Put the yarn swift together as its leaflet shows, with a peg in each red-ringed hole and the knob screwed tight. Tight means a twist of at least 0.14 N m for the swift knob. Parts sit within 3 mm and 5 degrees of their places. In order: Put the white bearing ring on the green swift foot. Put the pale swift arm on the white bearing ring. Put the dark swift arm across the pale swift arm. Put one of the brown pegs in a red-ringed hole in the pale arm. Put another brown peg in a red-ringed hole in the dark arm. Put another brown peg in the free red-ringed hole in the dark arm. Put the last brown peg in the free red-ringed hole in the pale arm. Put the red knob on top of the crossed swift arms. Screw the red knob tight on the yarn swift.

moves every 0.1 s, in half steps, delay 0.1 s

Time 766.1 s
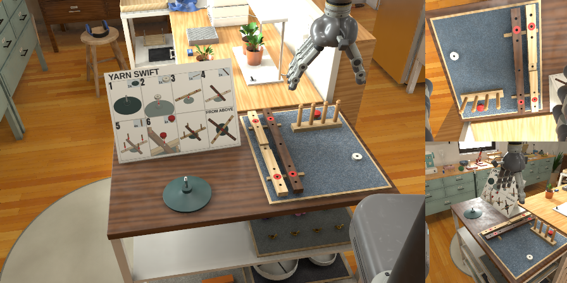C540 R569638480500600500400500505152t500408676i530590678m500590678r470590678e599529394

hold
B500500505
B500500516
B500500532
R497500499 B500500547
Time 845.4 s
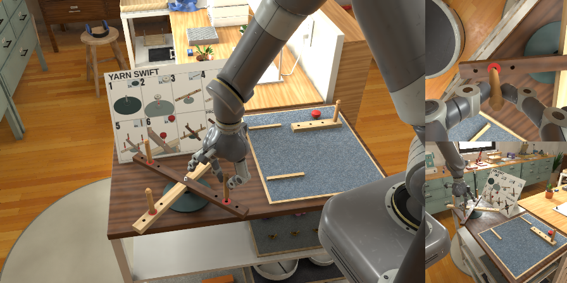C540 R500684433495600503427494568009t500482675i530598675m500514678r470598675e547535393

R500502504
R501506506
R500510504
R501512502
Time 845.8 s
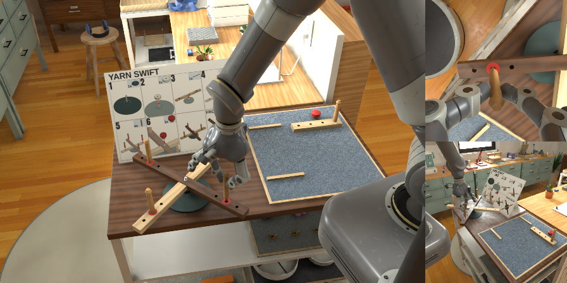C540 R500685434495600503427494568009t500482675i530598675m500514678r470598675e546535394

R501514502
R501516502
R501518502
R500516500
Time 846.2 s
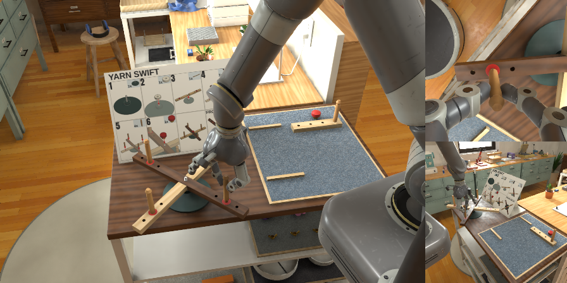C540 R500689434495600503427494568009t500482675i530598675m500514678r470598675e544537395

R500510500
hold
hold
hold
Rt500505498m500491497r500499500
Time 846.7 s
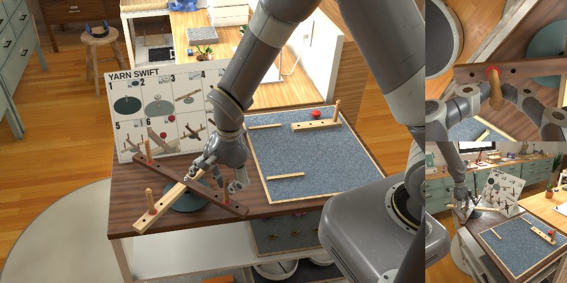C540 R500691434495600503427494568009t500482675i530598675m500514678r470598675e543538397

Rt500499500m500499500r500499500
Rt500498500m500501500r500501500
Rt500497500m500503500r500501500
R502500499t500497500m500504500
Rt500492500i500507496m500509500r500507496
Rt500494500i500515491m500509500r500514491
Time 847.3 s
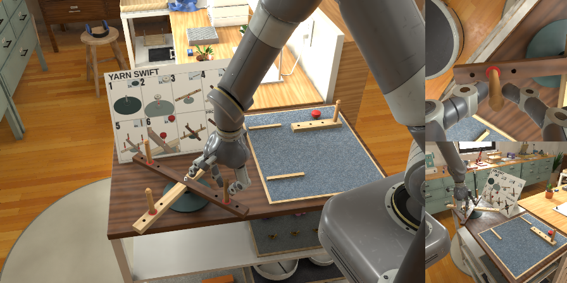C540 R500691434495600503427494568017t500478675i530598675m500518678r470599675e543538396

Rt500495500i500516490r500515490
Ri500515489r500515489
Ri500512490r500513490
R498494501i500509493
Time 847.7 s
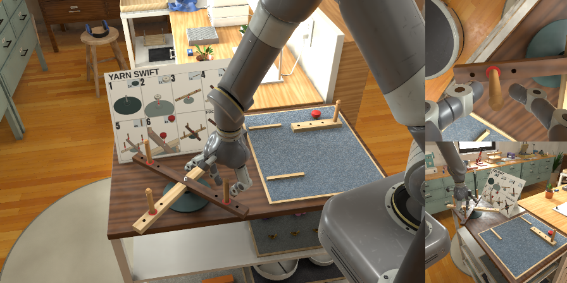C540 R500691434495600503427494568031t500472675i530617663m500526678r470617663e543538396

R498482501r500506496
R498466501i500502498
R500448500
R512446512i500501499
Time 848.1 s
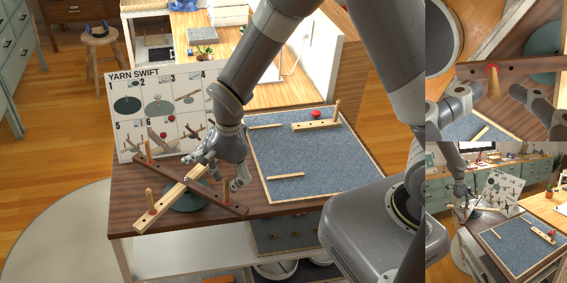C540 R500685434495600503427494568031t500472676i530623659m500526678r470624657e545536395

R532460529i500503497r500501499
R554476552i500503497
R570488573i500505496r500502498e528494522
R581496581i500503497
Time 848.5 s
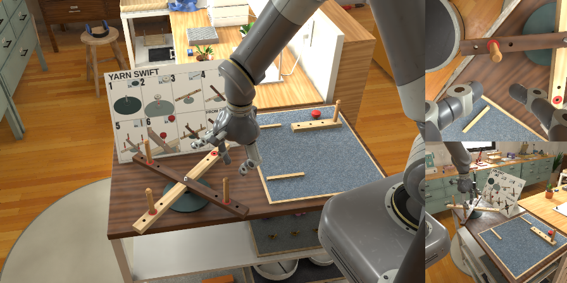C540 R509677443495600503427494568031t500472676i530620661m500526678r470623659e554531394

R583504582i500505496
R582506583502500499500i500505496
R582508583r500503497
R584508584i500502498
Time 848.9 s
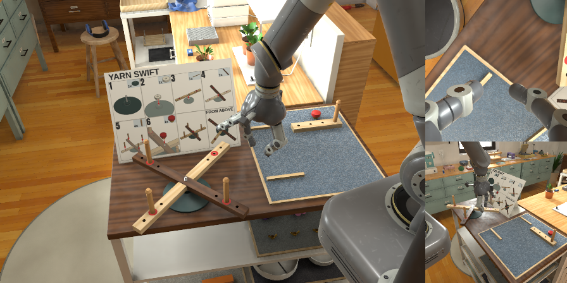C540 R527678461495600504427494568031t500472676i530624658m500526678r470623659e560532402

R585508586
R588508587
R586508587
R585510586
